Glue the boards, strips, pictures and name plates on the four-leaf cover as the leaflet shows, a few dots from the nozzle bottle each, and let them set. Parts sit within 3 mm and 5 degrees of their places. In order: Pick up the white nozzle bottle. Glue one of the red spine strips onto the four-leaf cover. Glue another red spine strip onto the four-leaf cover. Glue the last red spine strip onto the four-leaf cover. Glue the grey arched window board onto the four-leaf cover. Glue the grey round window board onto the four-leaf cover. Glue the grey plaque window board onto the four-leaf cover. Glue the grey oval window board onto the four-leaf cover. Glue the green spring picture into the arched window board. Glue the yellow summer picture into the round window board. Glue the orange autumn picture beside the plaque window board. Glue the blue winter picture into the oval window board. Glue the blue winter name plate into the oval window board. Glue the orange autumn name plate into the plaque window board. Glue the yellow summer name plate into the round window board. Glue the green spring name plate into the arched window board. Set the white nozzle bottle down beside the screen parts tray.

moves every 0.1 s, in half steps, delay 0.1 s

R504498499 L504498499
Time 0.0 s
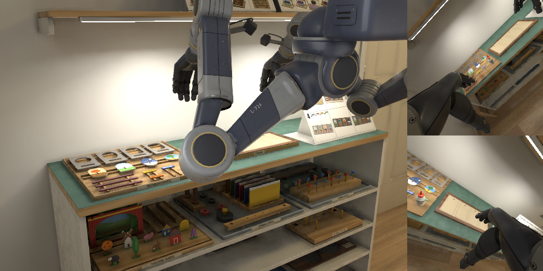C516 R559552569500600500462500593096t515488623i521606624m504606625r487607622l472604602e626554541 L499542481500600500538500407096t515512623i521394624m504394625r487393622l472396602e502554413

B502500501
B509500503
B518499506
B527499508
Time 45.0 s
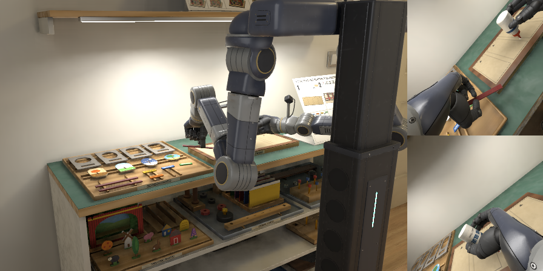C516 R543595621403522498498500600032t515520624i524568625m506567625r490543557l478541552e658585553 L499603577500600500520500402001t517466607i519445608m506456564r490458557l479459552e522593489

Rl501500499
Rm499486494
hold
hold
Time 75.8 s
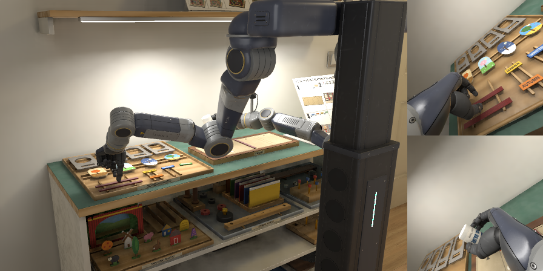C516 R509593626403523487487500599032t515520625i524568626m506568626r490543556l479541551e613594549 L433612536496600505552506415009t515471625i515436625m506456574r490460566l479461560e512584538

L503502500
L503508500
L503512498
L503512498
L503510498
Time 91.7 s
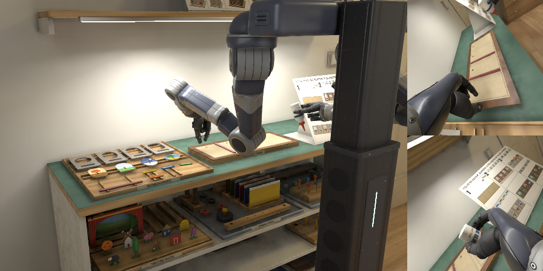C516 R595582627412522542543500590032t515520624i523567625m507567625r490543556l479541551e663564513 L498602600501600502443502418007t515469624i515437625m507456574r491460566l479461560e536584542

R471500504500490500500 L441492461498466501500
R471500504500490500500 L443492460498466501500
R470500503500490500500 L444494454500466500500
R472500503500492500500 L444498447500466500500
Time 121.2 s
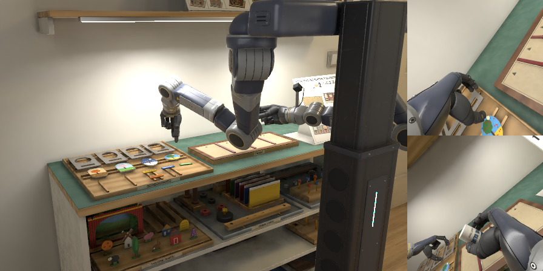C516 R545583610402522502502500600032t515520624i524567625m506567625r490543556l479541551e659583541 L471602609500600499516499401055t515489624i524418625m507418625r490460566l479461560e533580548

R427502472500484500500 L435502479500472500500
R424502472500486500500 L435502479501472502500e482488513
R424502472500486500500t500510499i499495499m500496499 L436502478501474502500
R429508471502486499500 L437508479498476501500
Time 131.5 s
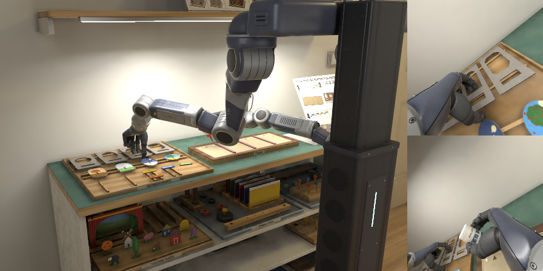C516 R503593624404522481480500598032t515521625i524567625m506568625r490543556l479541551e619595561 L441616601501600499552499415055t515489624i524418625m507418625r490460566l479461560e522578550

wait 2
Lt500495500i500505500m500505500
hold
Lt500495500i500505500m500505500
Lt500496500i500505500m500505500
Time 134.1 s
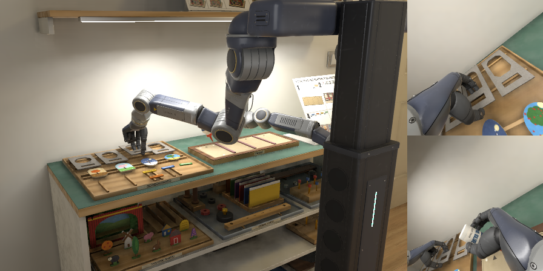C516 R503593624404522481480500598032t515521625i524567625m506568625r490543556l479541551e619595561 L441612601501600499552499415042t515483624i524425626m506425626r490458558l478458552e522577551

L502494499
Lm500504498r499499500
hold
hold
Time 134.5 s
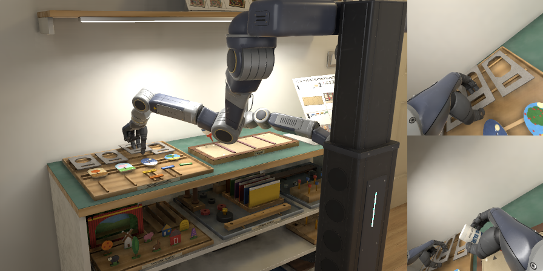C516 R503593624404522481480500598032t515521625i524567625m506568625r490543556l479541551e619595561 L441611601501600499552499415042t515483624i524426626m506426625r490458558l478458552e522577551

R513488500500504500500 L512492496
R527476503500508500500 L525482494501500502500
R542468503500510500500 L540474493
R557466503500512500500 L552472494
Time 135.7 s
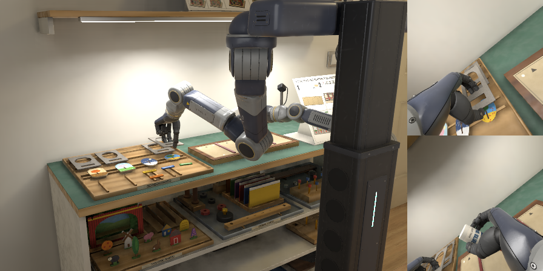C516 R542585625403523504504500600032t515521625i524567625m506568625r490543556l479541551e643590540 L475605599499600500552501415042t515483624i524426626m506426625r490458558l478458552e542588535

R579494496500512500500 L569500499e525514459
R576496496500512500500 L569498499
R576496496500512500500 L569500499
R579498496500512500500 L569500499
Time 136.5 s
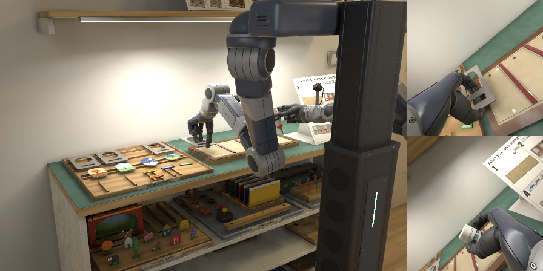C516 R578584624405523523523500597032t515521625i524567625m506568625r490543556l479541551e668570526 L505605599499600500552501415042t515483624i524426626m506426625r490458558l478458552e546593515

R569498496500512500500 L557514500
R561498495500510500500 L548520501
R546498495500508500500 L536520501
R532498496500506500500 L522518499
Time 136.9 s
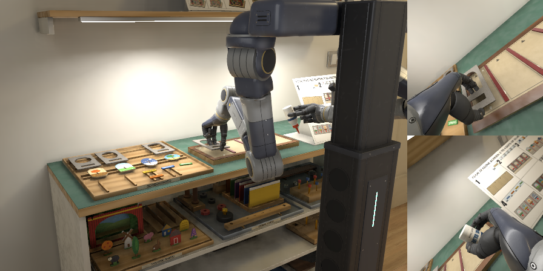C516 R592584624407523530530500595032t515521625i524567625m506568625r490543556l479541551e677558524 L516609599499600500552500415042t515483624i524426626m506426625r490458558l478458552e543594509

R516498498 L512510499
hold
hold
R500500497
hold
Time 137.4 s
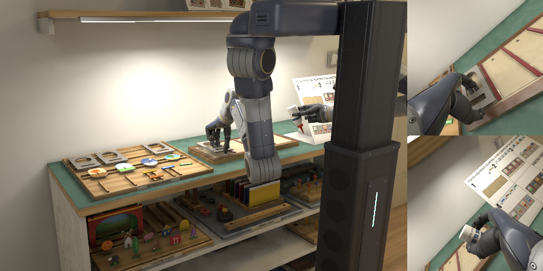C516 R594584624408523531532500595032t515521625i524567625m506568625r490543556l479541551e678556524 L518611599499600500552500415042t515483624i524426626m506426625r490458558l478458552e543595508

hold
R499498498
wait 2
Rt500510498i500496499m500495498
hold
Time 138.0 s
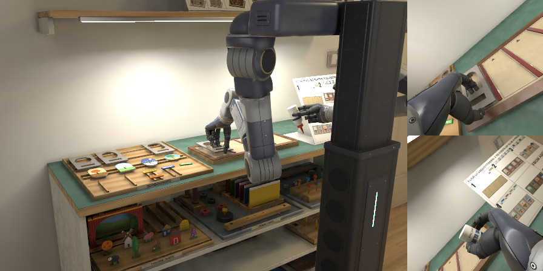C516 R594584624408523531532500595032t515521624i524567625m506568625r490543556l479541551e678556524 L518611599499600500552500415042t515483624i524426626m506426625r490458558l478458552e543595508

R498498497 L498500497
hold
hold
L499498498
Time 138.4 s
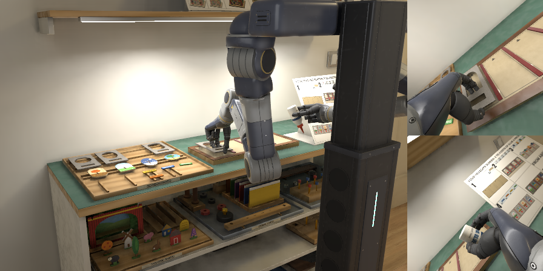C516 R593584624408523531532500595032t515521624i524567625m507568625r490543556l479541551e678556524 L517611599499600500552500415042t515483624i524426626m506426625r490458558l478458552e543595508

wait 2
L502502499499500498500
L502504499499500496500
L499506498498500494500i499505499m501503500
L499506498496500495500
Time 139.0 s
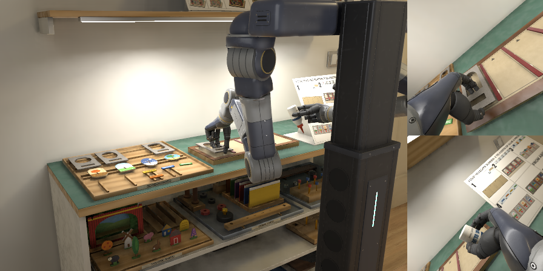C516 R594584624408523531532500595032t515521624i524567625m507568625r490543556l479541551e678556524 L518611599502600499552498415042t515483624i524426626m506426625r490458558l478458552e543594509

Rt502510498 L500504497498500497500e512498506
L502502499499500496500
hold
L499500498
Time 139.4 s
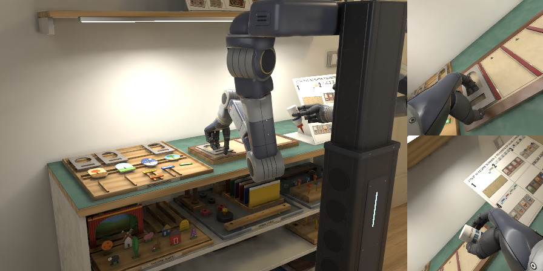C516 R594584624408523531532500595032t515521624i524567625m507568625r490543556l479541551e678556524 L518612600505600497552495415042t515483624i523426625m507425625r490458558l478458552e545594510

hold
hold
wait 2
L499500496500498503500
hold
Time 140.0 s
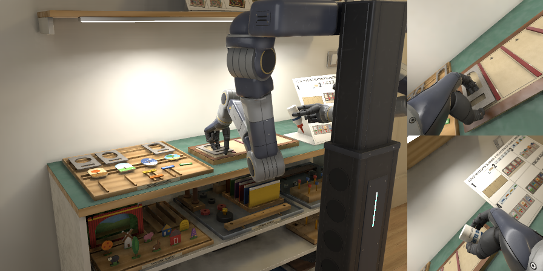C516 R594584624408523531532500595032t515521624i524567625m507567625r490543556l479541551e678556524 L518612599504600497553495415042t515483624i523426625m507425625r490458558l478458552e545594510

L499498496498500501500
L498498497498500501500
L499498498
Lt502493499m499504499
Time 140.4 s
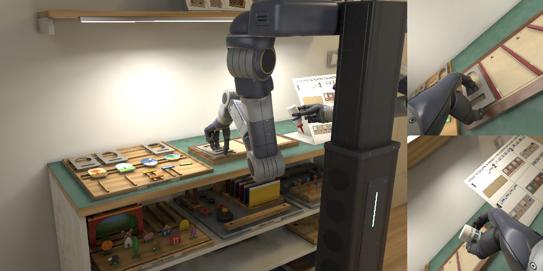C516 R594584624408523531532500595032t515521624i524567625m507567625r490543556l479541551e678556524 L518612599503600496553495415042t515483624i523426625m507425625r490458558l478458552e545594510

hold
hold
Lt500496500i500502500m500501500
Lt499500500i501500500m501499500
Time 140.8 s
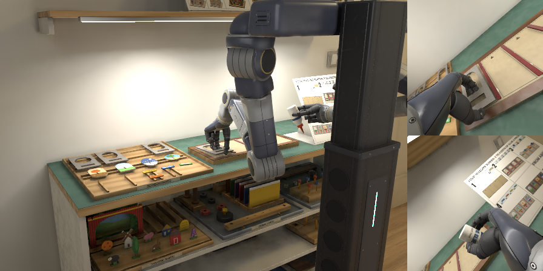C516 R594584624408523531532500595032t515521624i524567625m507567625r490543556l479541551e678556524 L518612599503600496553495415042t516483624i523426625m506426625r490458558l478458552e545594510

Lt499501500i500498500m501498500
Lt499502500i500497500m500497500
Lt500504500i499496500m500496500
Lt500505500i500494500m500494500r500500502l500500502
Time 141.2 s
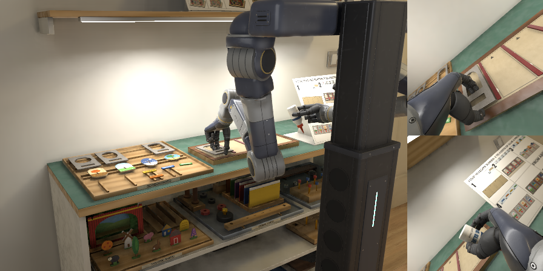C516 R594584624408523531532500595032t515521624i524567625m507567625r490543556l479541551e678556524 L518612599503600496553495415048t515486624i523423626m507423625r490458558l478458552e545594510

Lt500503500m500495500l500502504
Lt500501500r501503504l500501503
Lr500502504l501502504
Lr500500503
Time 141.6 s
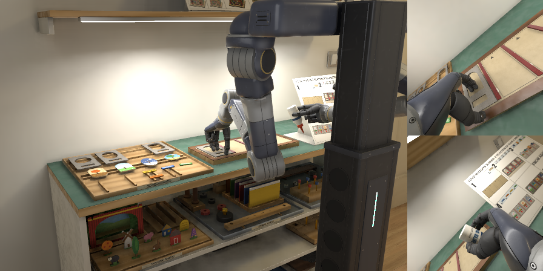C516 R594584624408523531532500595032t515521624i524567625m507567625r490543556l479541551e678556524 L518612599503600496553495415055t515489624i523418626m507418625r490460562l478460556e545594510

Lr500499503l501501503
Lr500500502
Lr500500502l500500502
hold
Lr500500501
Lr500501501
hold
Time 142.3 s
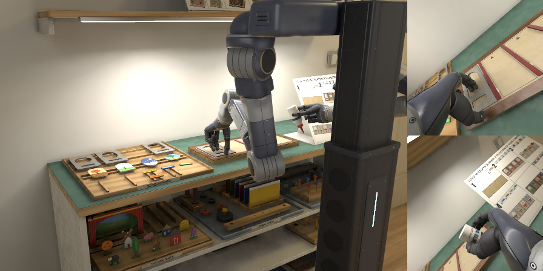C516 R594584624408523531532500595032t515521624i524567625m507567625r490543556l479541551e678556524 L518612599503600496553495415055t515489624i523418626m507418625r490459566l478461560e545594510

L499496498
L499488498
L495486506
L489492518501500502500
L485498526502500503500
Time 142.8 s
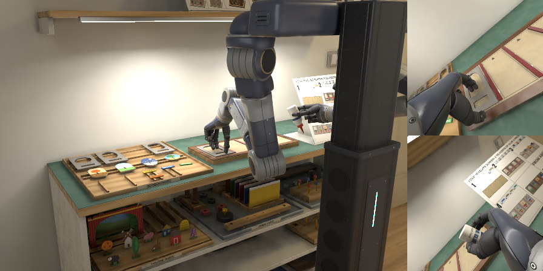C516 R594584624408523531532500595032t515521624i524567625m507567625r490543556l479541551e678556524 L517610601503600496553495415055t515489624i523418626m507418625r490460566l478461560e548593514

L481498529505500504500
L481498529505502504500
L485500526
L489504518502500503500
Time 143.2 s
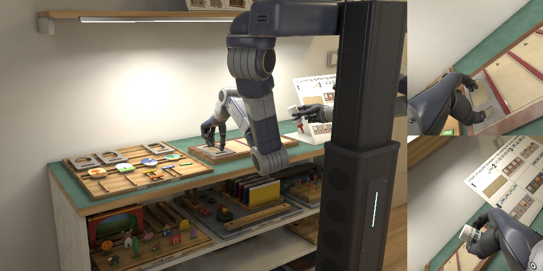C516 R594584624408523531532500595032t515521624i524567625m507567625r490543556l479541551e678556524 L513610607501600499552499415055t515489624i523418626m507418625r490460566l478461560e550591520

L493508508
L497508500
L499504498
hold
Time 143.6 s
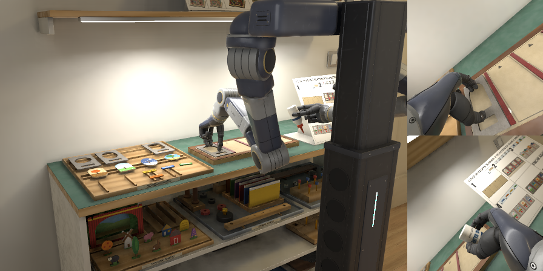C516 R594584624408523531532500595032t515521624i524567625m507567625r490543556l479541551e678556524 L512612609499600500552500415055t515489624i523418626m507418625r490460566l478461560e550591520

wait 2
L500500497
L500502497
hold
L499504498
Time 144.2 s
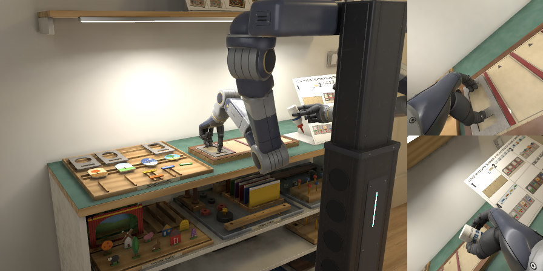C516 R594584624408523531532500595032t515521624i524567625m507567625r490543556l479541551e678556524 L512612610500600500552500415056t515489624i523418626m507418625r490460566l478461560e550591520

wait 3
L499502496
hold
hold
R492498496 L497488502t500504501i500496500m500496500
R482498496501496502500 L491472504t500505501
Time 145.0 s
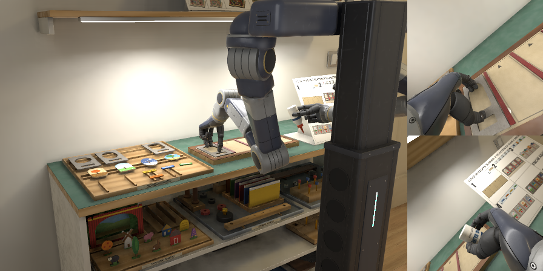C516 R593584624408523531532500595032t515521624i524567625m507568625r490543556l479541551e677557523 L512612610500600499552500415055t515488624i523418626m507418625r490460566l478461560e550591521

R474498495501492502500 L475460503t500504500i500496500
R467498492502492499500 L456456501
R462498493502492499500 L437470492
R460498493500490500500 L425486483
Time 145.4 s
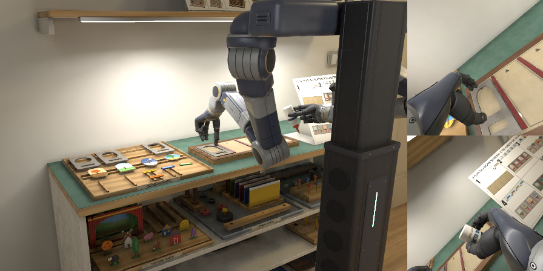C516 R587583623406522526527500596032t515521624i524567625m507567625r490543556l479541551e676561526 L505604611500600500552500415064t515493625i524414626m507414625r490460566l478461560e551588529

R458498491500490500500 L421494481
R458498491500490500500 L422494483
R460498490500490500500 L421496481502500499500e481488534
R460498490500492500500 L421496481
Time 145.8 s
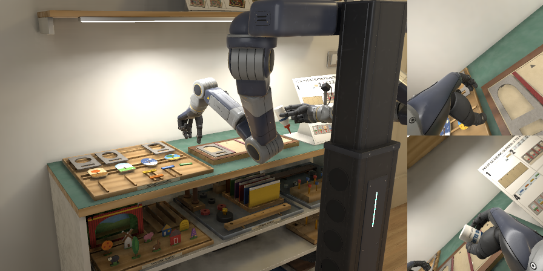C516 R578583622404522519519500598032t515521624i524567625m507567625r490543556l479541551e672567529 L487603607500600500552500415064t515493624i524414626m507414625r490460566l478461560e546586536

R462498489500492500500 L422494483
R462500489500492500500 L421494481
R460502487500492500500 L421494481
R463500487503494500500 L421494481
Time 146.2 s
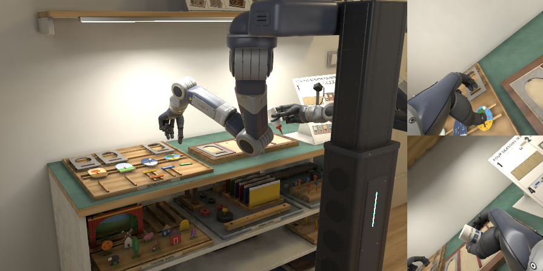C516 R569584619403522513513500599032t515521624i524567625m507567625r490543556l479541551e667573530 L470602604501600500552500415064t515493624i524414626m507414625r490460566l478461560e538583544

R462500486502494499500 L422494483
R462502486500492500500 L424496482501500502500e457476532
R463502487500492500500 L425498476
R462502489500492500500 L427498472
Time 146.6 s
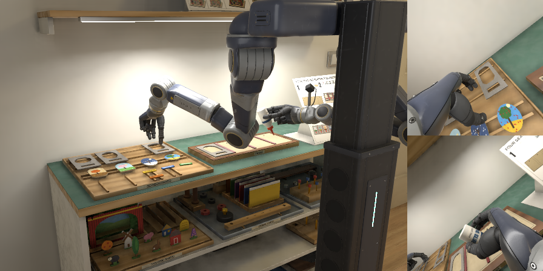C516 R562584617403522509509500600032t515521624i524567625m507567625r490543556l479541551e663577530 L455601601501600500552500415064t515493624i524414626m507414625r490460566l478461560e531579550

R462500489500494500500 L427500469
R462500489500494500500 L428502466
R462500489500492500500 L428504464
R460502487500492500500 L428504464
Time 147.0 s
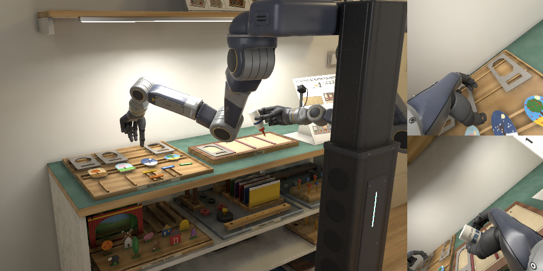C516 R552585615403522503503500600032t515521624i524567625m507567625r490543556l479541551e655582532 L436602593500600500552500415064t515493624i524414626m507414625r490460566l478461560e516574553

R460502487500492500500 L429504465e442474503
R463500487500494500500 L429504465
R463502487500494500500 L429502465
R464504489500494500500 L428502464
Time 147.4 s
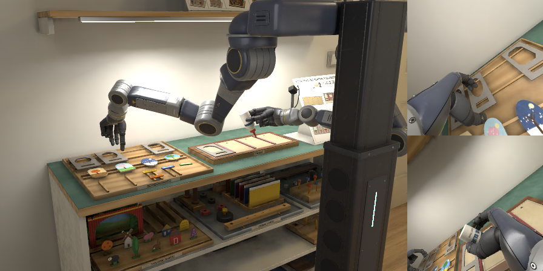C516 R543585612403522498498500600032t515521624i524567625m507567625r490543556l479541551e649586534 L420603586500600500552500415064t515493624i524414626m507414625r490460566l478461560e502569552

R466510488500494500500 L429504465
R470516487500494500500 L432508466
R478522487500496500500 L442516468
R484522489500496500500 L455522473
